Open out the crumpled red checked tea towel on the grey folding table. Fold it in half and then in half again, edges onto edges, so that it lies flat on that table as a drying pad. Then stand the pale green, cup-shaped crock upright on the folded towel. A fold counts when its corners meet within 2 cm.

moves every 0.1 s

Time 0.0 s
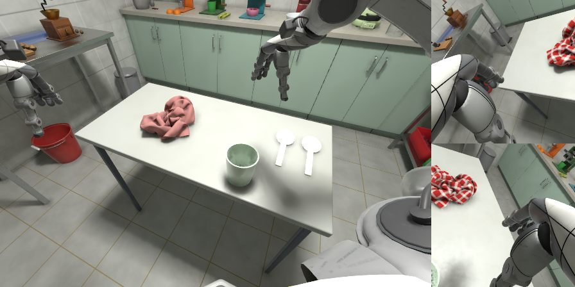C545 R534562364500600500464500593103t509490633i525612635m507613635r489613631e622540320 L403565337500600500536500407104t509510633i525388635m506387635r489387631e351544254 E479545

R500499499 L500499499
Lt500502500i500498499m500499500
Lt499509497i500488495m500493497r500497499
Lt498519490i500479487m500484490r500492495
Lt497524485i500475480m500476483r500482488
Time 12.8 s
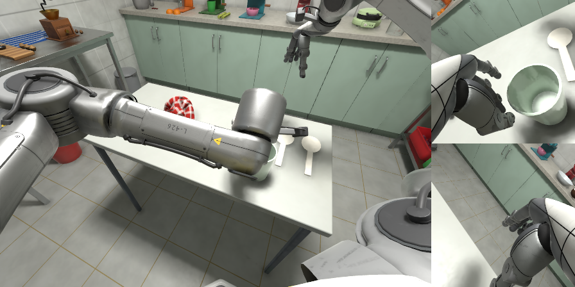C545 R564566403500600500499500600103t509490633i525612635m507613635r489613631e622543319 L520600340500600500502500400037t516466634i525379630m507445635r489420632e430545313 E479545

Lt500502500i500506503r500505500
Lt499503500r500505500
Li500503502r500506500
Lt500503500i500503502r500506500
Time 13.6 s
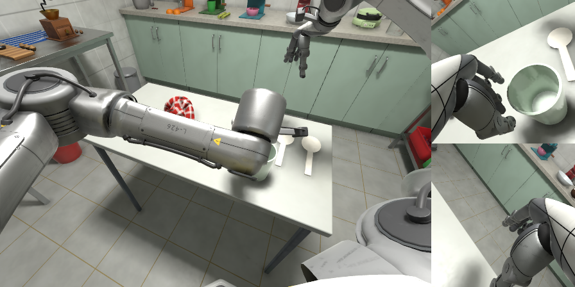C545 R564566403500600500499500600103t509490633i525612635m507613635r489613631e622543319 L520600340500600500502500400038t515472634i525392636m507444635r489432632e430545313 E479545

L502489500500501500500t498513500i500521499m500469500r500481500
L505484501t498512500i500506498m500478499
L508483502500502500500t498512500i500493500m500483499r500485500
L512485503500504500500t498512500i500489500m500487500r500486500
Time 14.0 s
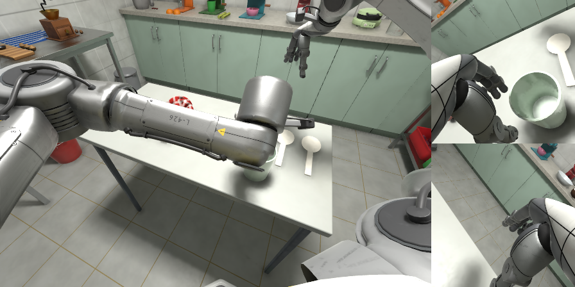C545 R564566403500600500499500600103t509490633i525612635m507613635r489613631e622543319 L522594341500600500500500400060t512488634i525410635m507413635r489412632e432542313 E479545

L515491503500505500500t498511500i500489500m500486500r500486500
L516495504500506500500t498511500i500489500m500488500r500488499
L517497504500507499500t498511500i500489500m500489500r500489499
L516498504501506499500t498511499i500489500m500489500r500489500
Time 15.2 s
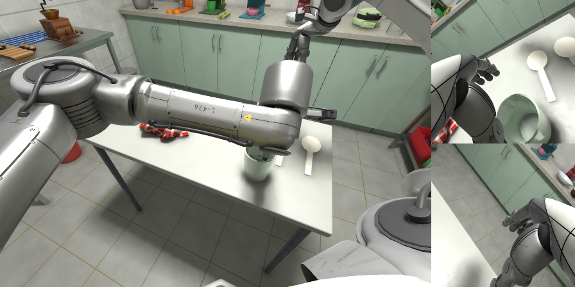C545 R564566403500600500498500600103t509490633i525612635m507613635r489613631e622543319 L535591344500600500484500401104t507525626i525373626m507372626r488373622e440541313 E479545

L499505499
L499513499e501504500
L499522499e500511501
L498527499e500516501
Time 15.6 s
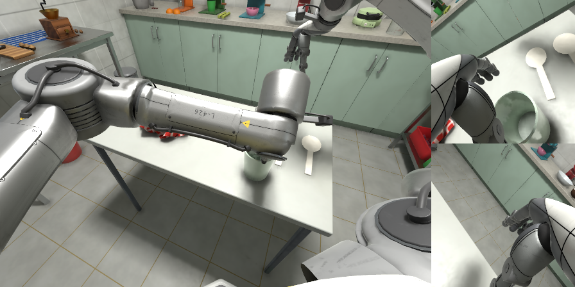C546 R564566403500600500498500600103t509490633i525612635m507613635r489613631e622542319 L535597344500600500484500401104t507525626i525373625m507372626r488372622e440543313 E479545

L499529499
R499499498 L499530499
L500525499
L500522498
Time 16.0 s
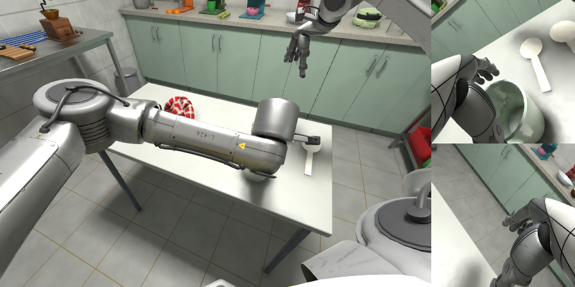C545 R564565403500600500499500600103t509490633i525612635m507613635r489613631e622542319 L535609344500600500484500401104t507525626i525373625m507372626r488372622e441551313 E479545

L499517498
L499511499
L499506499
hold
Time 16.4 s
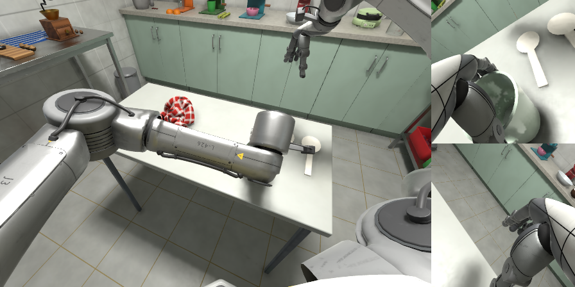C545 R564565403500600500499500600103t509490633i525612635m507613635r489613631e622542319 L534615344500600500484500401104t507525626i525373625m507372626r488372622e441555313 E479545

hold
hold
Lt500499500i500503502m500504502r500503502
Lt501496501i500505504m500506504r500505504
hold
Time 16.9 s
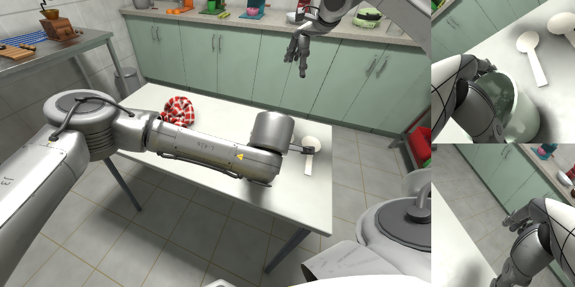C545 R564565403500600500499500600103t509490633i525612635m507613635r489613631e622542319 L534615344500600500484500401104t507523627i525376628m507376629r488375625e441555313 E479545

Lt501496501i500506504m500505504r500505503
Lt501496501i500507504m500505503r500506503
Li500507504m500506503r500506503
Lt500497502i500503502m500506503r500505503
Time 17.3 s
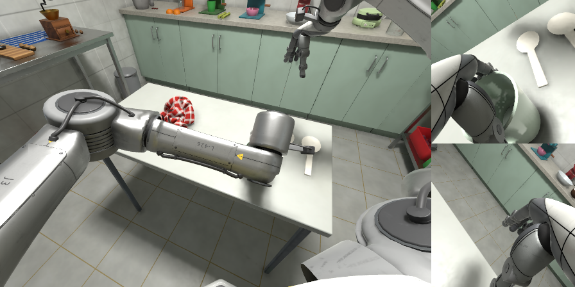C545 R564566403500600500499500600103t509490633i525612635m507613635r489613631e622542319 L534615344500600500484500401104t508518628i525382632m507383633r489382628e441555313 E479545

Lt500496503i500500499m500505503r500504503
Lt500495503i500499499m500505502r500504502
Lt500500499m500505501r500505502
Lm500505501r500505501
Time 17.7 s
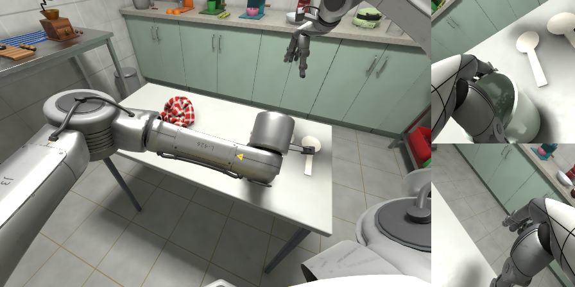C545 R564565403500600500499500600103t509490633i525612635m507613635r489613631e622543319 L534615344500600500484500401104t508516629i525381632m507389635r489387631e441555313 E479545

Lm500505500
L500499499m500505500r500505500
Lm500504500r500505500
Lt500501500m500505500r500505500
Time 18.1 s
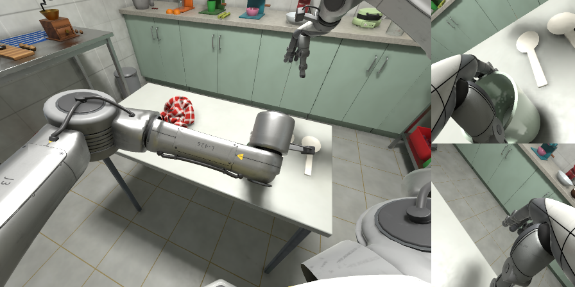C545 R564565403500600500499500600103t509490633i525612635m507613635r489613631e622542319 L535615344500600500484500401104t508518628i525381632m507395635r489393631e441555313 E479545

Lm500505500r500505500
Lt500498501i500502501m500501500r500499500
Lt500487503i500508502m500503500r500498500
Lt500477505i499514504m500506500
Lt499474504i499515504m500509500
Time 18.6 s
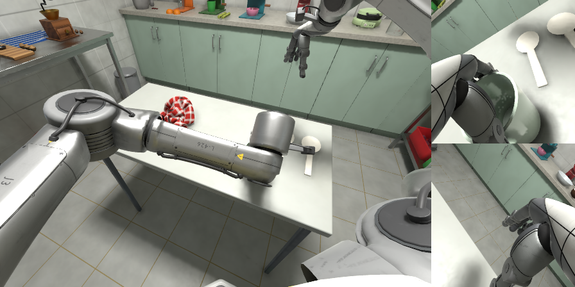C545 R564565403500600500499500600103t509490633i525612635m507613635r489613631e622542319 L535615344500600500484500401100t509509631i525389634m507396635r489394631e441555313 E479545

Lt498482502i499512503m500512500
Lt497482502i499517505m500519498r500503500
L499499499t496484502i499518505r500505500
L499496499t496484501i499518505
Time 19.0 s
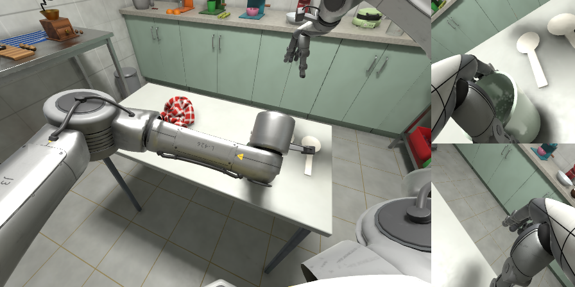C545 R564566403500600500499500600103t509490633i525612635m507613635r489613631e622543319 L535614345500600501484501401096t510502633i526385633m507396636r489396631e441554313 E479545

L499492499t496483502m500517499
L500486499t496481501
L500481498t495481501
L499477498t495481501m500517498e501485501
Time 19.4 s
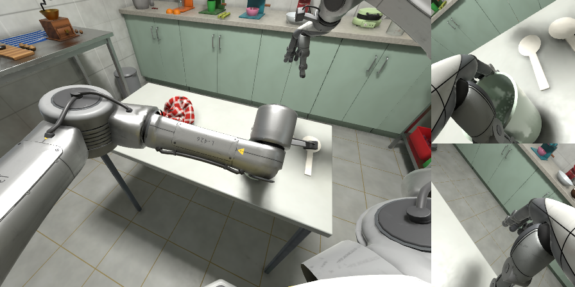C545 R564565403500600500499500600103t509490633i525612635m507613635r489613631e622542319 L535610344500600500484500401096t510503633i526386634m507397636r489398631e440552313 E479545

L499477499t495482501e500484501
L499478499t494482501
L500482499t494482501i497521505
L500485499t494482501
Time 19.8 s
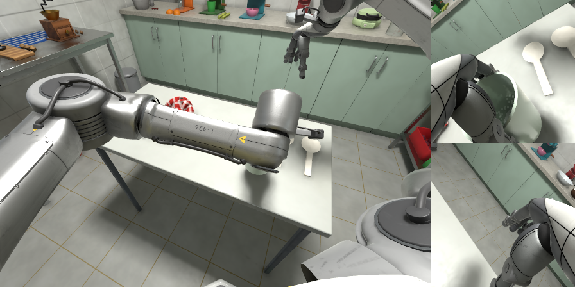C545 R564566403500600500499500600103t509490633i525612635m507613635r489613631e622543319 L535602344500600500484500401096t510503633i526385634m507397636r489398631e440547313 E479545

L500490499t493483501
Lt493483501
Lt493483501r501501500
Lt492483501
Lt492483501
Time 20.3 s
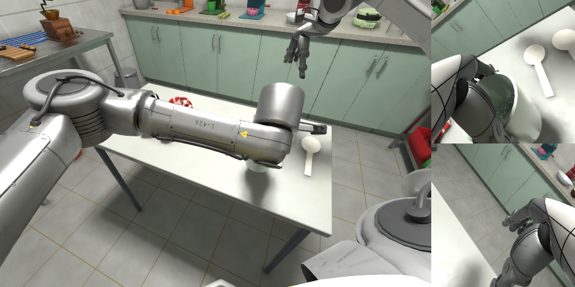C545 R564566403500600500499500600103t509490633i525612635m507613635r489613631e622543319 L535600344500600500484500401096t510503633i526385634m507397636r489398631e440546313 E479545

L496497499t491483501
L488495501t491483501r500504501
L478493503500498500500t491483500
L466490506500497500500t491483500
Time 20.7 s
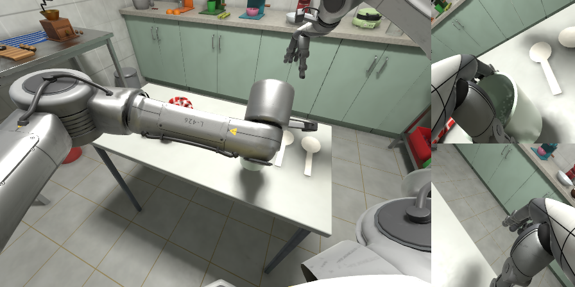C545 R564566403500600500498500600103t509490633i525612635m507613635r489613631e622543319 L528599346500600500486500401096t510503633i526386634m507397636r489399632e436546313 E479545

L457488508500497500500t491483500r500502500
L451488510500496501500t490484500i498522505e458491494
L449489512500496501500t490484501m501517499
L448491515500496501500t490484501
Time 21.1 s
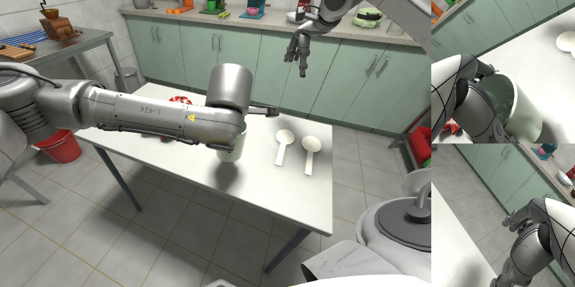C545 R564565403500600500498500600103t509490633i525612635m507613635r489613631e622542319 L508594351500600500491500400096t510503633i526386634m507397636r489399632e419542311 E479545

L448493517500496500500t491484500
L448496518500495500500t491483500r500503500
L448497518500495501500t491483501e463498486
L448498518500495501500t491484501e466497485
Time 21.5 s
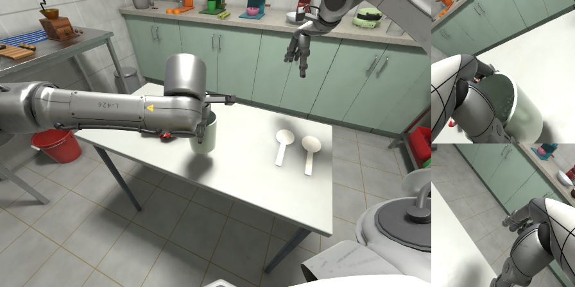C546 R564565403500600500498500600103t509490633i525612635m507613635r489613631e623543319 L487593359500600500497500400095t510503633i526386634m508398636r489399632e402543305 E479545

L448498519500495501500t491483501
L448498519500495500500t491483501
L449497519501496500500t491483501
L448498519501496500500t491483501
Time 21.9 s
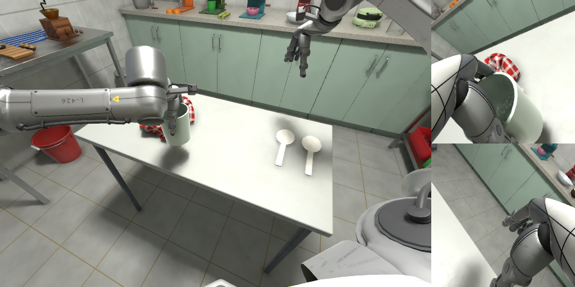C545 R564565403500600500498500600103t509490633i525612635m507613635r489613631e623542319 L465593368500600500504500400096t510504633i526386634m508398636r490399632e389543298 E479545

L448498519500495501500t491482501e478499485
L448498519500495500500t491482501e481499486
L449498518500495500500t491482501e483500487
L448498518501495500500t491482501e484501487
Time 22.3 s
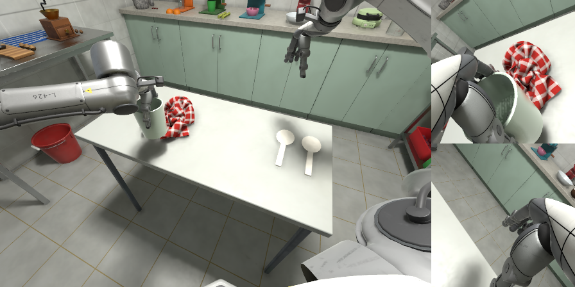C545 R564566403500600500499500600103t509490633i525612635m507613635r489613631e623543319 L444593377500600500511500401096t510504633i526386634m508398636r490399632e379543292 E479545

L449497519501496500500t491482501e487501489
L449498519501496500500t491482501e489502490
L448498519501495501500t491482501e491502492
L448499518500495501500t491482501e493502493
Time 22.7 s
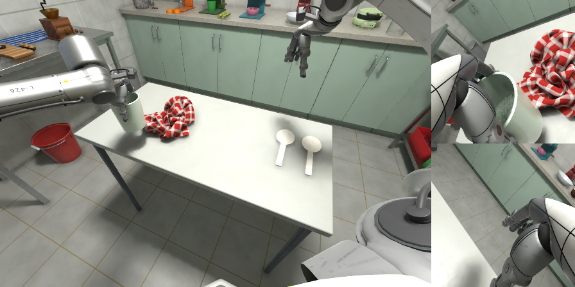C546 R564566403500600500499500600103t509490633i525612635m507613635r489613631e623543319 L422593385500600500517500401096t510504633i526386634m508398636r490399632e374544287 E479545

L448498519500496500500t492482501e496500496
L449500519501496500500t492482501
L450500520t492482501m500516498
L451504520501498501500t492482501
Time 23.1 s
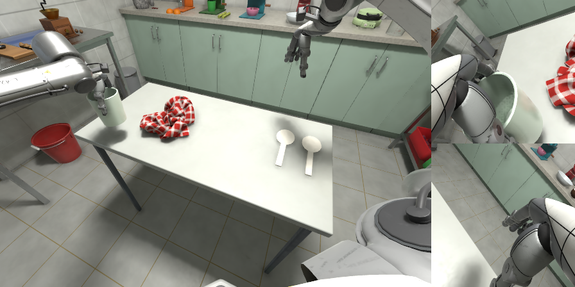C545 R564565403500600500499500600103t509490633i525612635m507613635r489613631e623542319 L401594394500600500521500402096t510504633i526386634m508398636r490399632e372544285 E479545

L452507520t492482501
L454510519t492482501
L459512517t492482501
L469513513t492482501
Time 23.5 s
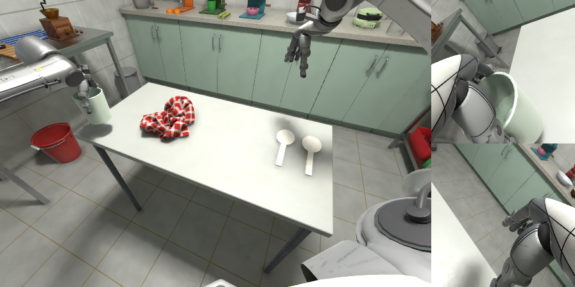C546 R564565403500600500499500600103t509490633i525612635m507613635r489613631e623542319 L382599403500600500522500402096t510504633i526386634m508398636r490399632e375548288 E479545

L480515508t492482501i497522505
L490516504t492482501r501503501
L496516501t492482501e507509506
Re498502503 L500511499t492482501m500515499r501502500e504506503
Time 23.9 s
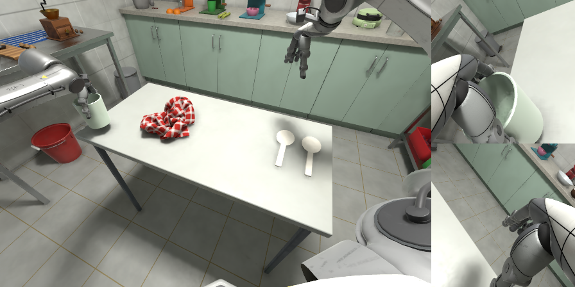C546 R565567403500600500499500600103t509490633i525612635m507613635r489613631e623543318 L378608405500600500522500402097t510504633i526385634m508398636r490399632e378554290 E479545

L501507498t492482501r500501500e504506503
Lt492482501e504506504
Lt492482501
L500498498t492482501
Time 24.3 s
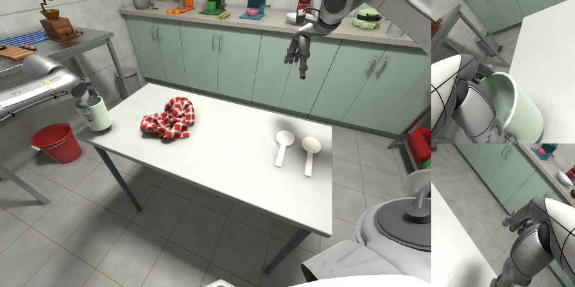C546 R565566403500600500499500600103t509490633i525612635m507613635r489613631e623543318 L378609405500600500522500402097t510504633i526385634m508398636r490399632e378554290 E479545

Lt492482501r500501500
L500499498t492482501
L500501498t492482501
L500504498t492482501
L500507498t492482501
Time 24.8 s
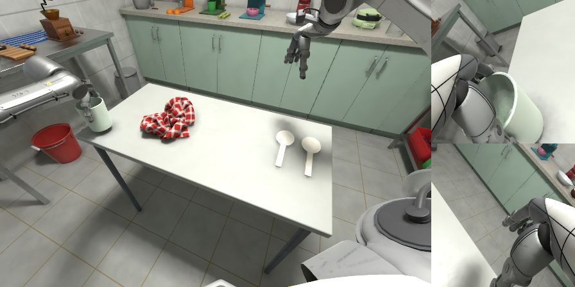C546 R564566403500600500499500600103t509490633i525612635m507613635r489613631e623543318 L378611405500600500522500402097t510504633i526385634m508398637r490399632e378555290 E479545

L500509498t492481501
L499508498t492481501
L499505498t492481501
Lt492482501
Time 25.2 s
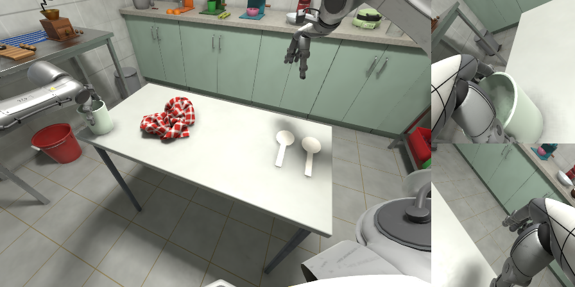C546 R564566403500600500499500600103t509490633i525612635m507613635r489613631e623543318 L378615405500600500522500402096t510504633i526385634m508398636r490399632e378558290 E479545

Lt492481501
L500499499t492481501
Lt492481501
Lt492481501
L500500498t495489501i498514504m500509499
Lt499498500i500502501m500502500r500501500
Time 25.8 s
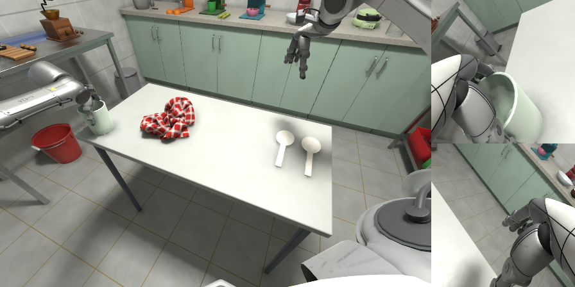C545 R564566403500600500499500600103t509490633i525612635m507613635r489613631e623543319 L378615405499600501522501402098t510504633i526384633m508397636r490399632e378558291 E479545

Lt500501500i500500499m500499500r500499500
Li500502500
Lt500501500i499503500m501500500r500499500
Lt500501500i499499500m501500500r500499500
Lt499504500i499496498m500497500r500496500
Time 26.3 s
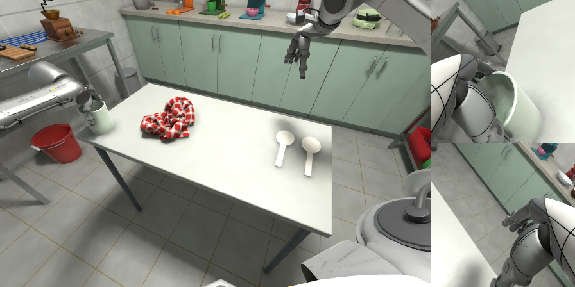C545 R564566403500600500499500600103t509490633i525612635m507613635r489613631e623543319 L378615405499600501522501402102t509506633i526383632m508394636r490396632e378558291 E479545

Lt499509498i499492495m499490498r500487498
Lt498512496i499488491m499485495r499485496
Lt498514493i499488491m499486494r499487495
Li500490492m499489493r499488493
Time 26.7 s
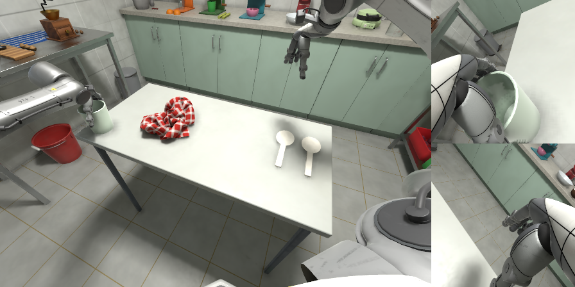C545 R564566403500600500499500600103t509490633i525612635m507613635r489613631e623543319 L378615405499600500522500402104t508519629i525371624m507380632r489382628e378558290 E479545

Lt500505497i500495496
L500497498i500499499
L500493498t500501500i500502502
L500487498i500503502
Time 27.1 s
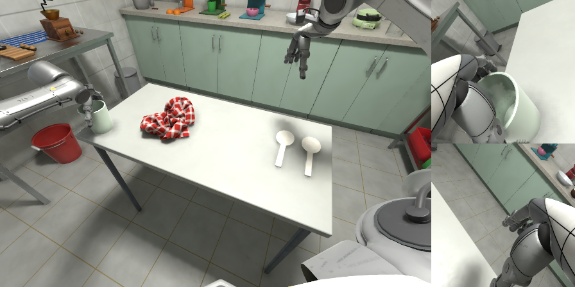C545 R564566403500600500499500600103t509490633i525612635m507613635r489613631e623543319 L378614405499600500522501402104t507523626i525367621m506374628r489374623e378557290 E479545

L499480498i500503502
L499475498i500503502e502485503
L500471499i500503503
L500470499
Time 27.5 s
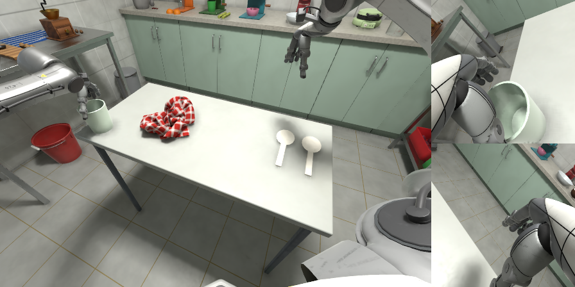C545 R565565403500600500499500600103t509490633i525612635m507613635r489613631e623542319 L378604405499600501522501402104t507524626i525371624m506374628r489373623e377550290 E479545

L500471498i500503503
L499476498i500503502
L499481498
L500488498
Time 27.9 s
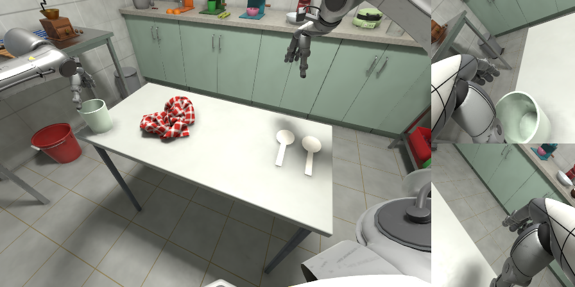C545 R564565403500600500499500600103t509490633i525612635m507613635r489613631e623542319 L378594405499600500522501402104t507524626i525374627m506374628r489373623e378546290 E479545

L500494498
hold
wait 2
Lt500497501i497503502m499514502r500506502
Lt501493504i495507505m498549494r498535503
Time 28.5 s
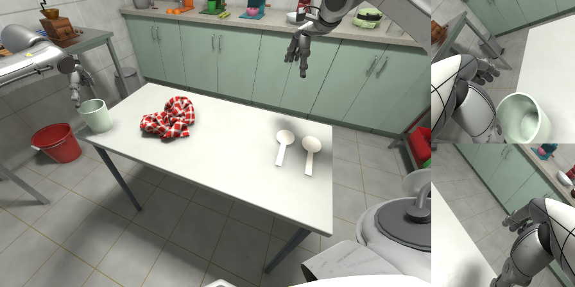C545 R564565403500600500498500600103t509490633i525612635m507613635r489613631e623542319 L378592405499600500522500402104t507523627i524375627m506377628r489375624e378545290 E479545

Lt501489506i493511507m499568474r499572482
Lt501488506i494511506m501560453r500572456
Lt501492503i497508503m499531462r502544450
Lm500510481r502514469
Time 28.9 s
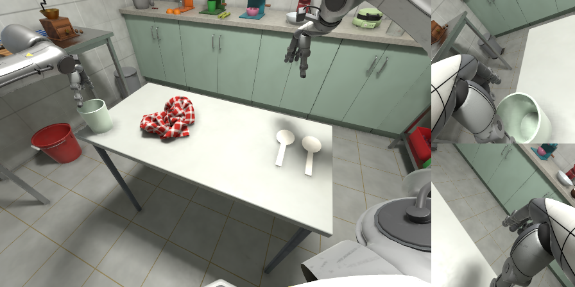C545 R564565403500600500499500600103t509490633i525612635m507613635r489613631e623542319 L378592405499600500522500402075t509511633i518388635m505451588r488454587e378545290 E479545

Li498500499
Lm501501497r500501493
hold
Ri498500500m499486499r500495501 Lr500500496
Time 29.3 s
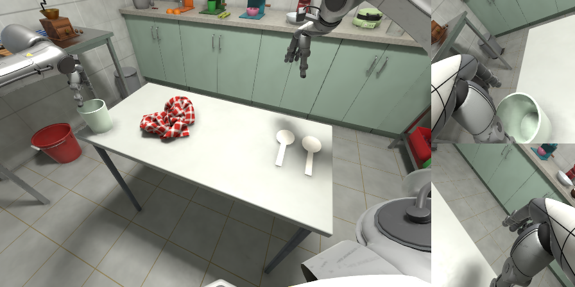C545 R564565403500600500499500600103t509490633i525612635m507613635r489613631e623542319 L378592405499600500522500402071t509510633i516393636m506453582r489457572e378545290 E479545

Ri495500500m498458489r499471498 Lm500500498
Ri493500500m499440463r499437474
Ri494500499m501451449r501438447
Rm502477458r505465447
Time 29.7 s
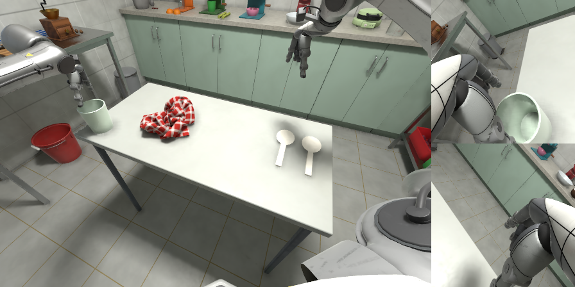C545 R564565403500600500499500600075t509490633i518611635m505552601r487552607e623542319 L378592405499600500522500402071t509510633i516393636m506453581r489457571e378545290 E479545

Rm501495479
Rr499498491
Rr500499495
Rt500505501i499500500 L503499498t501495501i500499500
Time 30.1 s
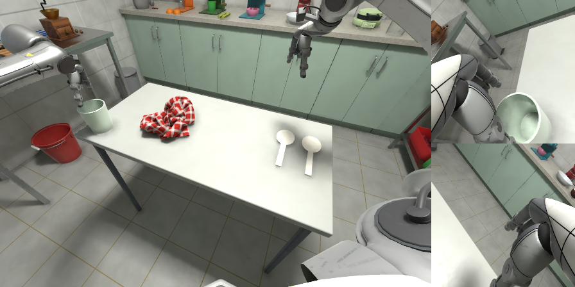C545 R564565403500600500499500600071t509490633i517608636m506547581r489543575e623542319 L378592405499600500522500402071t509510633i516393636m506453581r489457571e378545290 E479545

Rt501508501i499497500 L510498496500499499500t501491501i500503500
Rt502510501i500493500 L521498494t502489501i500506500
Rt502510500i500491500 L534498491500498500500t502489500i500509500
Rt502509499i500491499 L544498489500498500500t502490500i500509500e502497502
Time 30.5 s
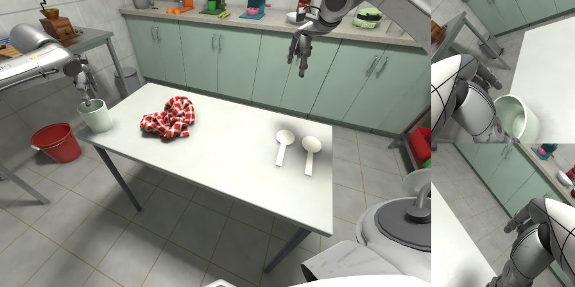C545 R564565403500600500498500600057t510501634i516600636m506547581r489543572e623542319 L387592403500600500524500403056t511498634i516399636m506453580r489457571e377545289 E479545

Rt502509500i500491500 L550498488500497500500t502490500i500510500e504494502
Rt502509500i500490500 L552498487500497500500t502490500i500509499
Rt502510500i500490500 L553499487500497500500t502490500i500509499
Rt502510500i500490500 L553500487499498499500t502490500i500509500
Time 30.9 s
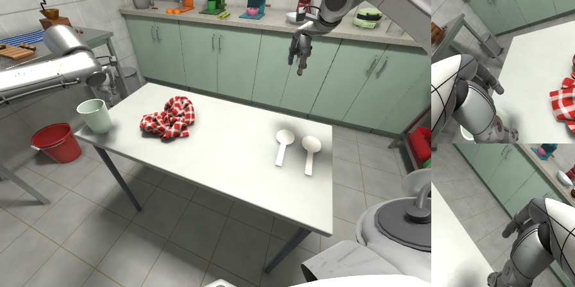C545 R564565403500600500498500600039t512512634i516588636m506547581r489543572e623542319 L408591398499600501528501404038t513486634i516411635m506453580r489457571e378543291 E479545

Rt502510500i500490499 L553503487499498499500t501491500i500510500
Rt501508501i500495500 L552507487499498500500t500499500i501505500m500500499
Rt499499500i500497500 L551513488500498500500t499504500i500501500m501500500e520504515
Rt500511498i501485497m500500498r500500498 L550517488500498500500t500502500i500502500
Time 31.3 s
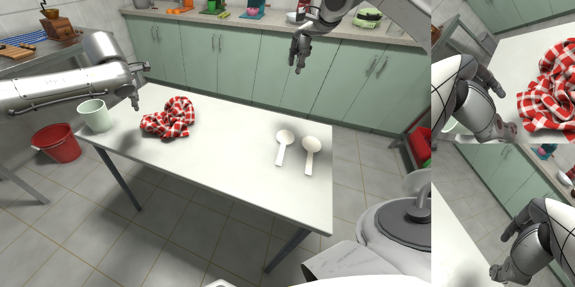C545 R564565403500600500499500600026t514521634i516580636m506547580r489543572e623542319 L430595393500600501531501405029t513481634i517419635m507453580r489457571e384544295 E479545

Rt500499500i500498500m501500500r500500499 L549520488t500497500i499503500
Rt500501500i500499500m500500501 L549521488499499499500
Rt499498501i499507502m500500501r500500501 L549522488500498499500i500503500m499500500
L547521489t501486497i502514497m499500498r500500498
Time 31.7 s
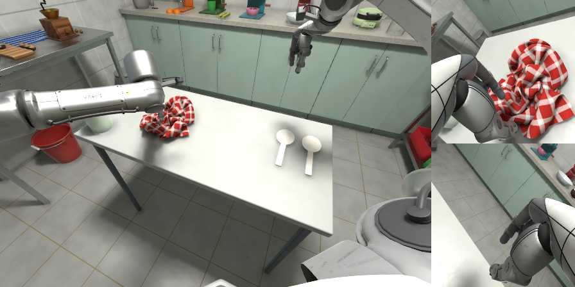C545 R564565403500600500499500600023t514523634i517576635m507547580r489543571e623542319 L451603388500600500534500406025t514479634i516422635m507453580r489457571e394549302 E479545

L545520489500499500500t500498500i500501500m499500500r500499500e530513515
L539517490500499500500i500497500r500500501e528508513
L529513492m500500501r500500501e523508510
L518508495
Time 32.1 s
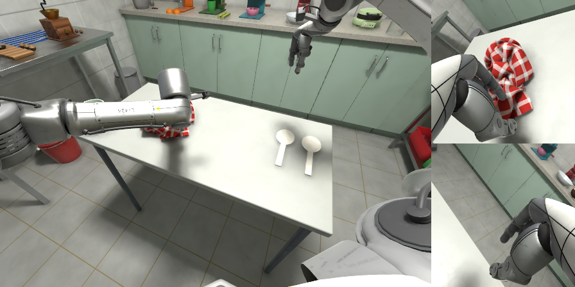C546 R564566403500600500499500600023t514524634i516578636m507547580r489543572e622542319 L467612385500600500535501406022t514476634i517423635m506453580r489457572e404554306 E479545

L508502497
hold
hold
L499509500
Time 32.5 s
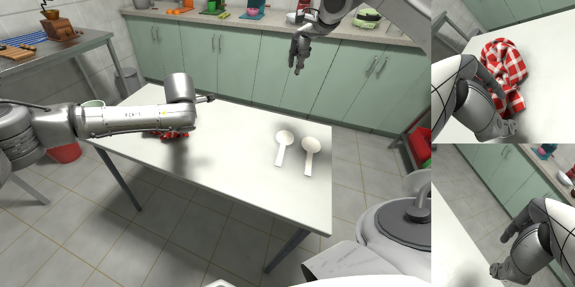C545 R564566403500600500499500600023t514524634i516578636m507547580r489543572e623543319 L470613384500600501535500406023t514476634i517422635m507453580r489457571e406555307 E479545

L499519502
L499527502
L499528502
L499526501
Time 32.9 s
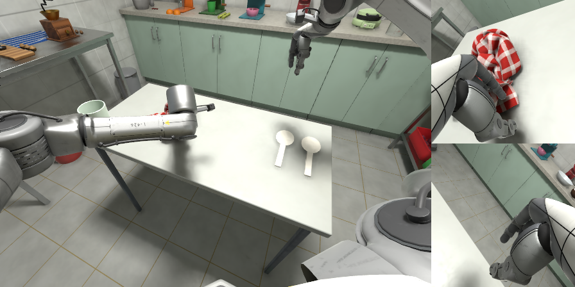C545 R564566403500600500499500600023t514524634i516578636m507547580r489543572e623543319 L470624386500600500535500406023t514476634i517422635m507453580r489457571e407562307 E479545

L499520499e506511502
L500514498
L500508499
L500504499
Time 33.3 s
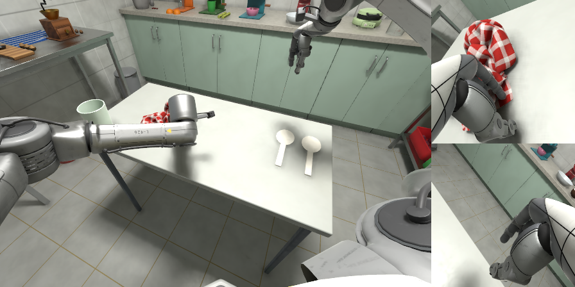C545 R564565403500600500498500600023t514524634i516578636m507547580r489543572e623542319 L469629386500600501535501406023t514476634i517422635m507453580r489457571e408564307 E479545

Li500500501
L500504498499500500500
hold
Li500499501
